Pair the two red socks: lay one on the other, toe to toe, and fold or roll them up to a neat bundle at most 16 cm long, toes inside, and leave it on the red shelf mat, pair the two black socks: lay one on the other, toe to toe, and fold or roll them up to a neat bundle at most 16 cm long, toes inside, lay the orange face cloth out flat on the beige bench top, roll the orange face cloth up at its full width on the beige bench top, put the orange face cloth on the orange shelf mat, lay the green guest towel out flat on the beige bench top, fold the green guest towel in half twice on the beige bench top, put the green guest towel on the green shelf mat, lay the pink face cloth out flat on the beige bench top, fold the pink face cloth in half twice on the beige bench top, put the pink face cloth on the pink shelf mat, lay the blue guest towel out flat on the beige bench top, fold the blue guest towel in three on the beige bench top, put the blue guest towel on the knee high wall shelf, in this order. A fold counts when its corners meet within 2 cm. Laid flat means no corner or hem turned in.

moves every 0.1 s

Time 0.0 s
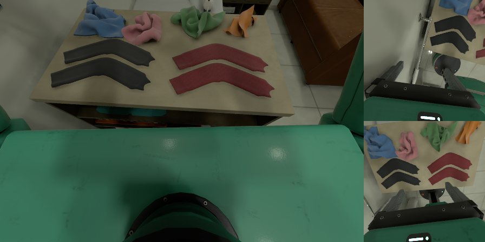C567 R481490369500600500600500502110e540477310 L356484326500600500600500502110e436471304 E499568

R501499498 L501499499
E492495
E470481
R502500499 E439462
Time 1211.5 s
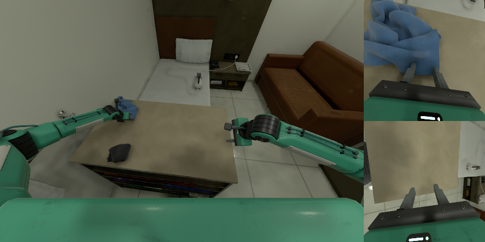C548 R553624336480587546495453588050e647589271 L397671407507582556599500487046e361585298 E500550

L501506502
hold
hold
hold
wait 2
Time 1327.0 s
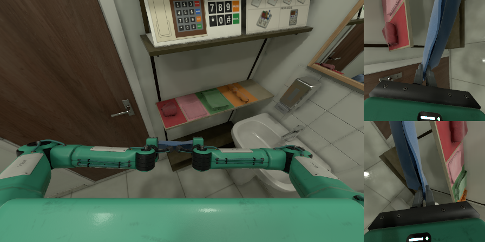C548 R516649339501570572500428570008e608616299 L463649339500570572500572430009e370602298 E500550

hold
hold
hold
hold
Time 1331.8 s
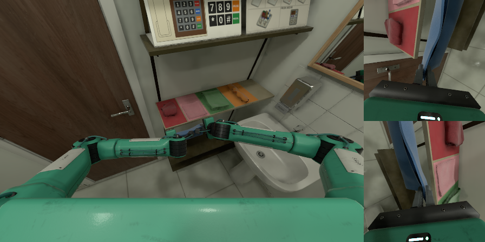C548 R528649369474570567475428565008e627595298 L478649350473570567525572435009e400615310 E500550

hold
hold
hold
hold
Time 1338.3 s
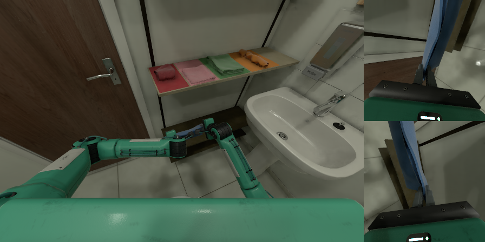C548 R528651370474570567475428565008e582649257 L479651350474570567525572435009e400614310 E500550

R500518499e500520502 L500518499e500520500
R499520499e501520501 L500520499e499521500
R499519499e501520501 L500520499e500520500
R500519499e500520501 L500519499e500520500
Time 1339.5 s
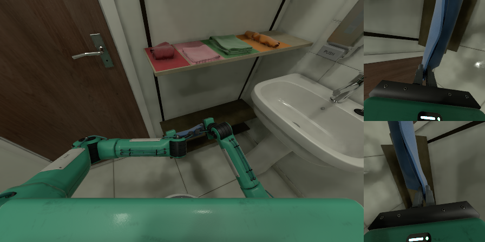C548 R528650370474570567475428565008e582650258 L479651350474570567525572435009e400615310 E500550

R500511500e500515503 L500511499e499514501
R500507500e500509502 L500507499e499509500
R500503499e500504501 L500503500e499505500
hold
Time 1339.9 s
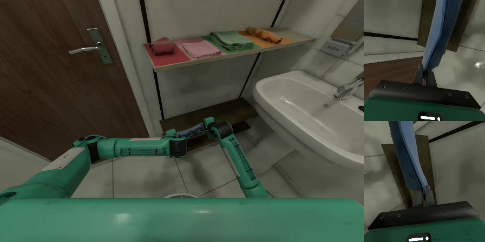C548 R528649370474570567475428565008e582650258 L479649350474570567525572435009e400614311 E500550

hold
hold
hold
hold
R500501500 L500501499
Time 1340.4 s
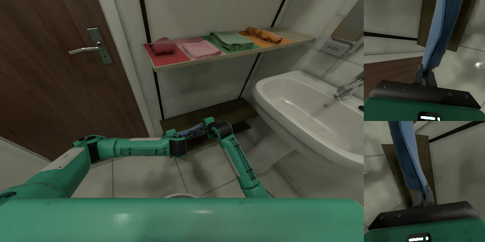C548 R528649370474570567475428565008e582650258 L479649350474570567525572435009e400614311 E500550

R500506500e500507501 L499507499e499507500
R500515499e500516501 L499515499e499516500
R500522499e500522500 L500522499e499522499
R500525499e501522499 L500525499e500523498
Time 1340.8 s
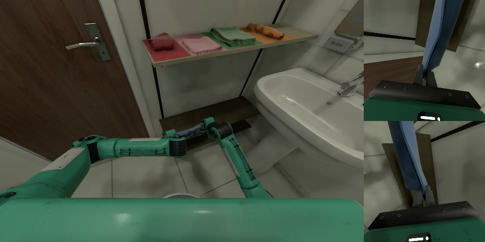C548 R528650370474570567475428565008e582651258 L478650350474570567525572435009e400616311 E500550

R500525499e501521499 L500525499e500523498
R500522499e501521500 L500521500e500521499
R500518500e500520502 L500517500e500520501
R500512500e499519504 L500512500e500517502
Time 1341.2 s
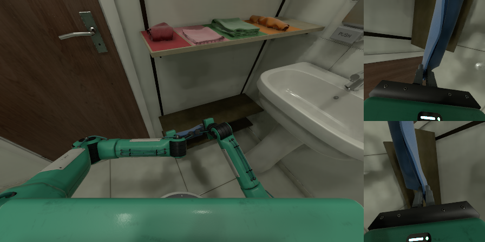C548 R528651370474570567475428565008e582651258 L478651350473570567525572435009e400616310 E500550

Re499510503
hold
hold
hold
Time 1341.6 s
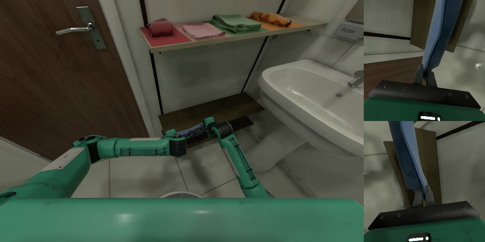C548 R528649370474570567475428565008e581650258 L479649350474570567525572435009e400614311 E500550

L500500499
hold
hold
hold
R499499514501499500500 L499499514501500500500
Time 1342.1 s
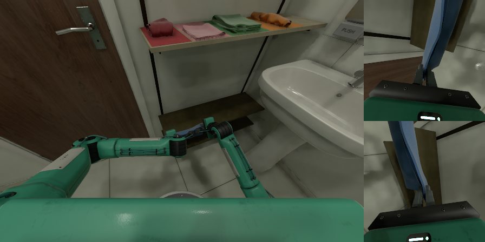C548 R528649370474570567475428565008e581650258 L479650350474570567525572435009e400614311 E500550

R498498528502499500500 L498498528502500500500
R498498534502500501500 L497499534503500500500
R498498534503500501500 L498498533503500501500
R498497534503500500500e491495524 L499497534503500501500
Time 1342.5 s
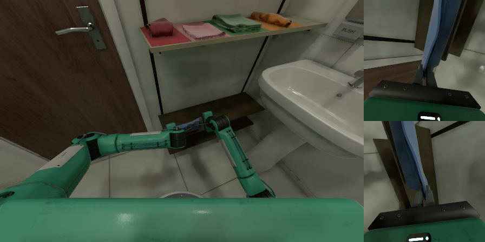C548 R527649383473568568476426563008e580647268 L478649364473567569524574438009e401611313 E500550

R498498534503500500500e490494524 L499497534
R497499535503500501500e490492524 L497499535502500500500
R496499537504500501500 L496500537503500501500
R495499538504500501500 L495501538504500501500e504491508
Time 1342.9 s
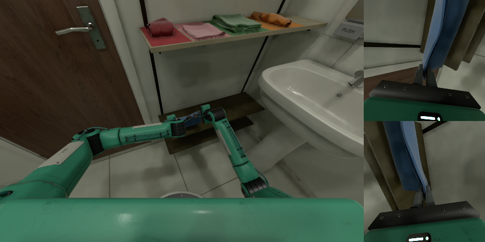C548 R526649399472565571476424560008e575644279 L477649379472564571524576440009e403608316 E500550

R495500538503500501500 L494501539504500501500e505490508
R495501538503500501500 L494500538503500501500e506492507
R494501537504500501500 L494500537503501501500e507494507
R493501533504500501500 L492501533503501501500
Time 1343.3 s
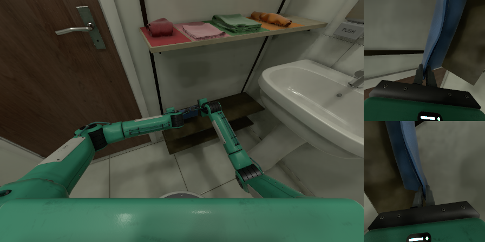C548 R524650416471561574477421557008e571638291 L474650396471561574522579444009e405604319 E500550

R491501529503500501500 L490502529503500501500
R489501528503500501500 L490502528
R489502528503500501500 L489503528503500501500
R489503528503500501500 L489503528
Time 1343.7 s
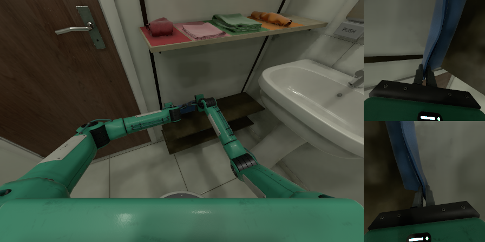C548 R519651429470558576479419554008e566632300 L470651409470558576521582446009e407603321 E500550

R490502525 L490502525502501501500
R494500515 L494500515502501500500
R498499504501500500500 L498500504
hold
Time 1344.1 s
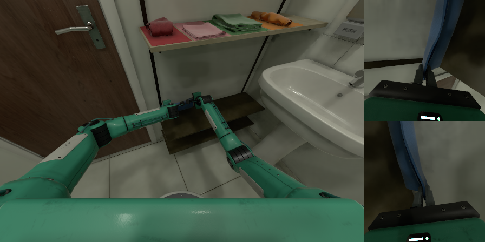C548 R517652436470557577479418553008e562627306 L467652416470556577520583448009e409602321 E500550

L500499499
R500499500501500501500
hold
hold
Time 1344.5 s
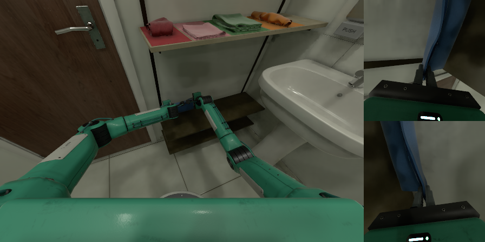C548 R517652436469556577480417552008e562627305 L467652416470556577520583448009e408602321 E500550

R500498499
hold
hold
hold
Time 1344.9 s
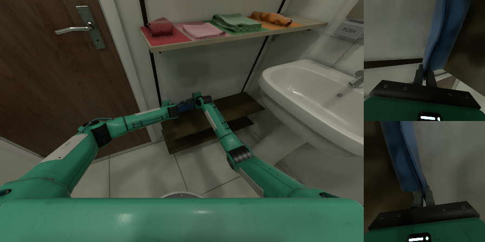C548 R517652436470556577480417552008e562627305 L467652416470556577520583448009e408602321 E500550

hold
hold
hold
R500507500 L500506500
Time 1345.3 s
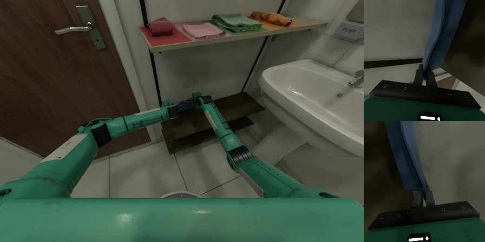C548 R517652436470556577480417552008e562627305 L467652416470556577520583448009e408602321 E500550

R500515500 L500514500e507504500
R499518500 L499519499e507505499
R499517499 L499518499
R502518493 L502519492
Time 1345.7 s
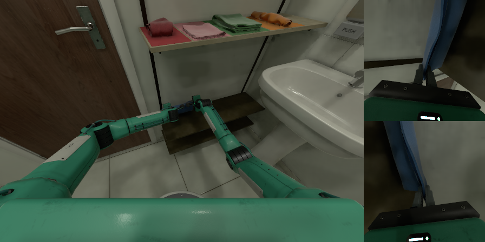C548 R516659437469556577480417552008e561628305 L467659416470556577520583448009e410605321 E500550

R505519485e501512487 L506519485
R507517482 L507517482
R506513483 L506513484
R507511484 L506512484
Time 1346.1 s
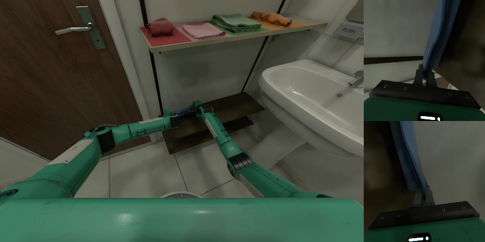C548 R519668430470556577480417552008e563633299 L469668410470556577521583448009e411609318 E500550

R506512484 L507512484
R506512484 L507512483
R506511484 L506512483
R506511483 L506512483
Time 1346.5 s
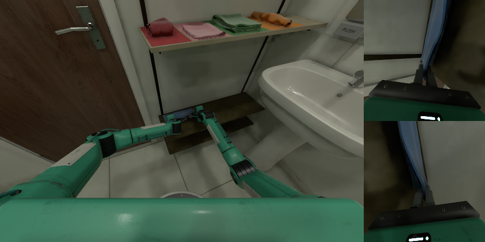C548 R522673423470556577480417552008e566638292 L472673403470556577520583448009e412613315 E500550

R506512483 L506512483
R506512484 L506512484e505506497
R505512485 L506512486
R506513486 L506513486
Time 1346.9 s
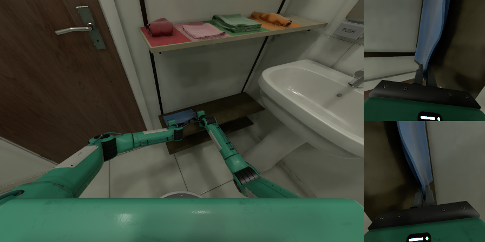C548 R524679417470556577480417552008e569641286 L475679397470556578520583448009e413616314 E500550

R506513485 L505513485
R505513485 L506513485
R505513486 L506513486
R503509491 L503509491
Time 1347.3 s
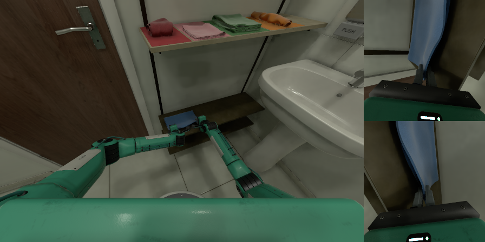C548 R526685411470556577480417552008e571644280 L477685390470556577520583448009e415620311 E500550

hold
hold
L500499499
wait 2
R500498499
R500497500 L500498500
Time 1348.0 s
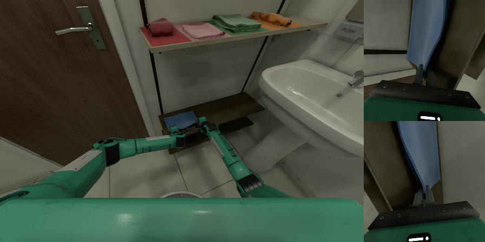C548 R527686410469556577480417552008e572644279 L477686390470556577520583448009e416621310 E500550

hold
hold
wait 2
R501501498 L500501498
R501503497 L500503497
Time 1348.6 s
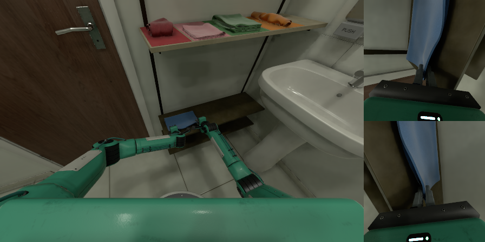C548 R527686410470556577480417552008e572644279 L477686390470556577520583448009e416621310 E500550

R501504497 L501504497
R501503497e496502498 L501503497
R501504497e496502498 L501503497
R500503497e498501499 L500503497
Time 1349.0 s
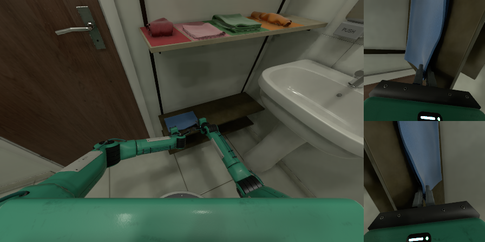C548 R527688409469556577480417552008e571645278 L478688389470556577520583448009e416621310 E500550

R501501499e500500501 L500502498
Re500500501
hold
R500499499
hold
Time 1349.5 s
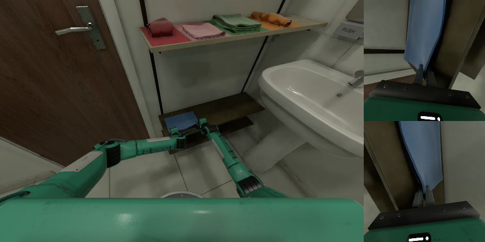C548 R527688408469556577480417552008e571645278 L478688388470556578520583448009e416622310 E500550

R500499500500500500514 L500500500500500500504
R499498501 L500499500
R500499500500500500504 L499498501500500500510
R500500499 L499498501
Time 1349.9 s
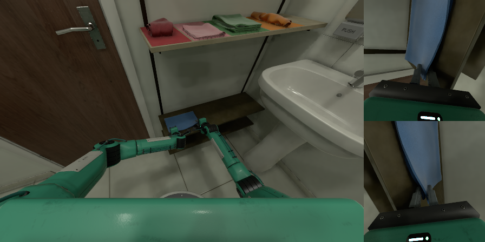C548 R527687409469556577480417552018e571645278 L478688389470555578520583449018e416621310 E500550

R499498501500500500510 L499499501499500500511
R499497502 L499498501
R499496501500500500510 L500500499
R501497496 L501500495
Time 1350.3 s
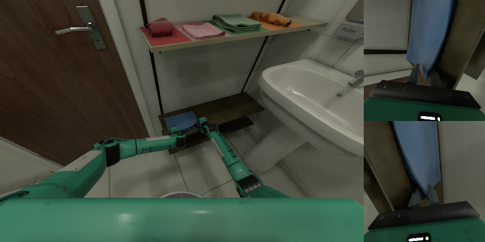C548 R527687410469556577480417552022e571645279 L477686390470555578520583448028e416621310 E500550

R503498490500500499508 L503500490500500499503
R505499487 L505500487
R505499487 L506501485499500500500e501501499
R505499487 L506500485
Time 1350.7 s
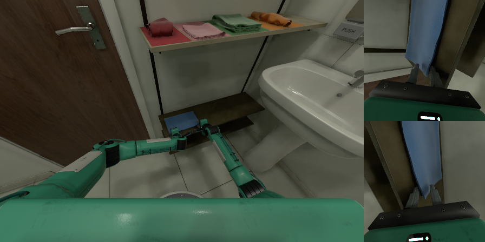C548 R529686405470556577479417552030e573646274 L479686386470555578520583449029e415622310 E500550

R505499487 L506500485499500500503
R505498486 L505499485
R505496486499500500510 L506498484499500499509
R506487484495500498500 L507488483494500497500
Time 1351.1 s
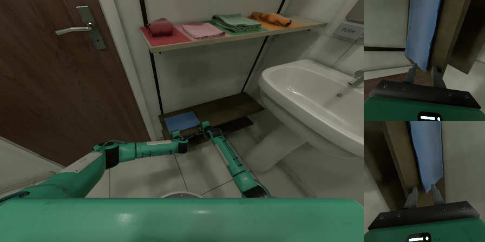C548 R531686399470557577479418553036e576648269 L481685380470555578520583448039e415623309 E500550

R506477483490500496514 L509480480489500495511
R504471487487500495500 L506471487487500495500
R503470493487500495510 L502469493486500495510
R502469497487500495500e498492523 L501469497487500495500e490485510
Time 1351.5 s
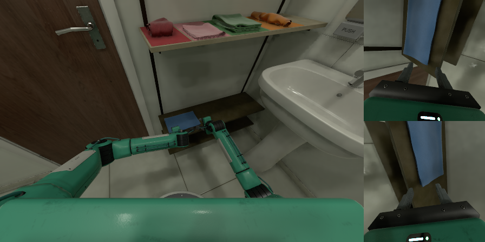C548 R533675394474570566474429565060e579647271 L483675374475570566525571434060e410620310 E500550

R501471498488500495500 L501472497488500495500
R500481499492500497500 L500482499492499497500
hold
L501498500500500500500
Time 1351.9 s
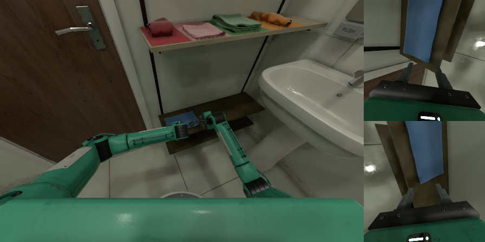C548 R533667393478579557471439574060e578644277 L484668373478579557529561427060e408616312 E500550

hold
R500497497500500500513 L499497497500500500513
R503490488499500499500 L493490485498500499500
R506482479497500499517 L488480471497500499517
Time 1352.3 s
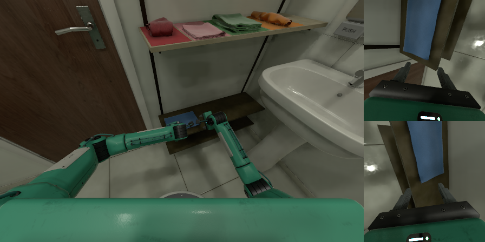C548 R534665390478580556471440574083e579645276 L482665369479580556529560425083e406616312 E500550

R507478474497500499500 L485475464496500499500
R508478473497500499512 L484475463496500498512
R508478474497500499500 L484476464496500498500e477495493
R508478474496500499513 L484476464495499499513
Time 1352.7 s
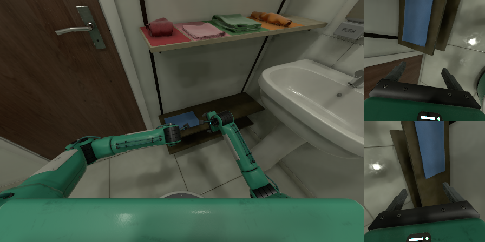C548 R538655379479582553470443577107e584645272 L475654354481584551531555422107e396614308 E500550

R508478474496500498500e506500494 L485475464495499499500
R507478476497500498500 L486477466496500499500
R504486484 L491485478497500499500
R502495494499500500500
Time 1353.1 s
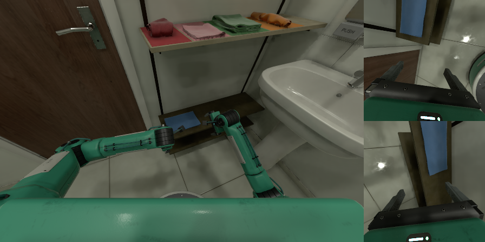C548 R540649371481585550469447579110e587645270 L471647343482586547532550420110e390613306 E500550

hold
hold
hold
hold
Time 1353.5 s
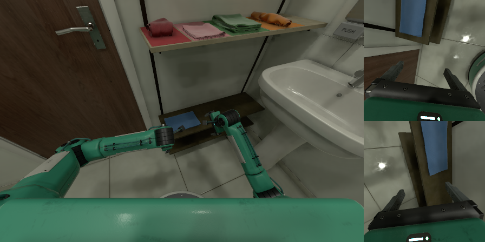C548 R540649371481585549469447579110e587645270 L471647343482587547532550419110e390613306 E500550

hold
hold
hold
hold
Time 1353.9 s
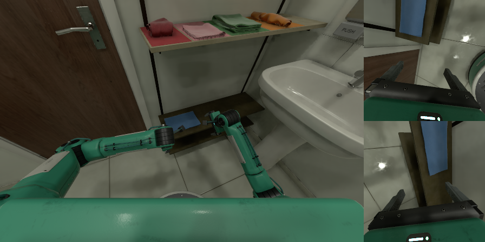C548 R540649371481585549469447579110e587645270 L471647343482587547532550419110e390613306 E500550

done
